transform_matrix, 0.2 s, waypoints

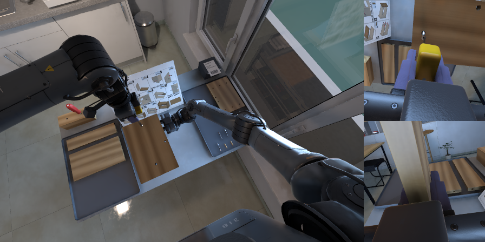R 466 38 207, 0 100 2, 100 0 0, 20. L 466 58 435, -2 0 -100, -100 5 2, 26. Base. Camera 209 -21 961, 30 -13 -94, -40 -92 0
right matrix: 0.002 1.000 -0.003 0.466 -0.022 0.003 1.000 0.038 1.000 -0.002 0.022 0.207; gripper: 0.020
left matrix: -0.052 -0.998 -0.024 0.466 -0.999 0.052 0.000 0.058 0.001 0.024 -1.000 0.435; gripper: 0.026
base: 0.000 0.000 0.000

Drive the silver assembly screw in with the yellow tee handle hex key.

right matrix: -0.004 1.000 -0.003 0.467 -0.008 0.003 1.000 0.039 1.000 0.004 0.008 0.207; gripper: 0.000
left matrix: -0.049 -0.998 -0.025 0.465 -0.999 0.049 -0.001 0.058 0.002 0.025 -1.000 0.436; gripper: 0.000
